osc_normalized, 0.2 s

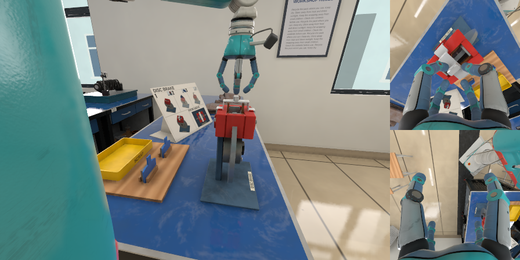R 366 -206 1383, 0 0 -100, 0 100 0, 126, tips 0 -73 123, 72 0 123, 0 72 123, -72 0 123. L 478 404 1106, 0 0 -100, -70 -71 0, 37, tips 0 26 123, 25 0 123, 0 -25 123, -25 0 123. Base. Head 57 21. Camera 128 78 1158, 51 78 -35, 84 -55 0

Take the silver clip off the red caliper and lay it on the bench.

[0.000, 0.000, 0.000, 0.000, 0.000, 0.000, -1.00, 0.000, 0.000, 0.000, 0.000, 0.000, 0.000, 0.000, 0.000, 0.000, 0.000, 0.000, 0.000, 0.011, 0.009, -0.077, 0.000, 0.000, 0.000, 0.52, 0.000, -0.034, 0.000, -0.037, 0.000, 0.000, 0.000, 0.030, 0.000, 0.038, 0.000, 0.000, 0.000, 0.000, 0.000, 0.000, 0.000]
